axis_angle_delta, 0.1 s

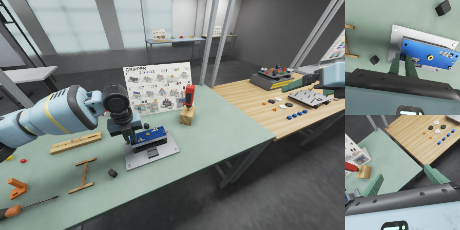R 517 -423 315, 71 -10 -70, -15 -99 0, 110. L 494 172 94, 2 1 -100, 37 -93 0, 16. Base. Head 0 40. Camera 192 0 488, 76 0 -64, 0 -100 0

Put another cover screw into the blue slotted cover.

right position: 0.0 0.0 0.0
left position: 0.1 1.1 2.4; rotation: -0.03 -0.06 1.00 1.8; gripper: 2.2
base: 0.0 0.0 0.0
head: 0.1 0.1
